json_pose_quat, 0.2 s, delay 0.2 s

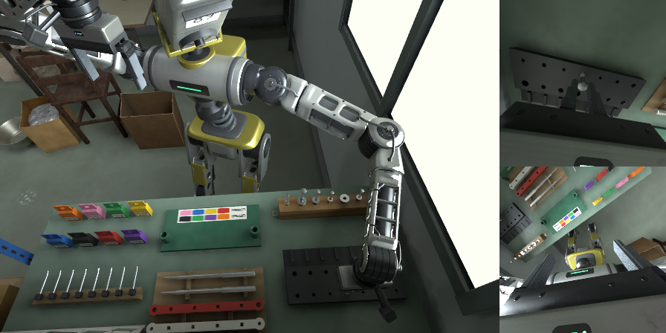R 274 -51 544, 0 0 -100, 0 -100 0, 110. L 398 540 93, 0 -1 -100, 37 -93 1, 18. Base. Camera 634 390 881, -54 -24 -81, -33 94 -6
{"right": {"position": [0.274, -0.051, 0.544], "rotation": [0.000, -1.000, 0.002, 0.001], "gripper": 0.110}, "left": {"position": [0.398, 0.540, 0.093], "rotation": [0.004, 0.982, 0.191, 0.000], "gripper": 0.018}, "base": [0.000, 0.000, 0.000]}

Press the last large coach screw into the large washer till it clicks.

{"left": {"position": [0.398, 0.540, 0.098], "rotation": [0.003, 0.982, 0.191, 0.000], "gripper": 0.000}}
